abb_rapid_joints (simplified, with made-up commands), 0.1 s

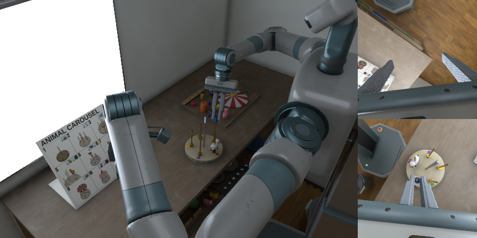R joints 65 51 -75 130 -96 78 -27, 435 -150 930, -7 33 -94, 98 22 0, 15. L joints 106 86 -79 125 107 -111 75, 384 482 1154, 0 0 -100, -55 83 0, 128. Torso joints 746. Base. Camera 19 877 1818, 39 -67 -63, -86 -50 -1
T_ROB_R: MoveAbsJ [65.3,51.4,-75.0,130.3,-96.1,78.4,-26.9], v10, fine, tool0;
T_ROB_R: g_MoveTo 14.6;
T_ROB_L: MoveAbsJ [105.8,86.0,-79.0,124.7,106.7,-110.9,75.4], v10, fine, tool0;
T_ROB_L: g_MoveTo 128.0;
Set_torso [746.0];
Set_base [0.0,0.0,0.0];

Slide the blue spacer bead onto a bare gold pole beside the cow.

T_ROB_R: MoveAbsJ [64.5,51.1,-75.3,130.1,-97.0,77.9,-27.0], v60, fine, tool0;
T_ROB_R: g_MoveTo 8.0;
T_ROB_L: MoveAbsJ [105.9,86.1,-79.0,124.8,106.8,-110.9,75.4], v10, fine, tool0;
Set_base [0.0,0.1,0.0];
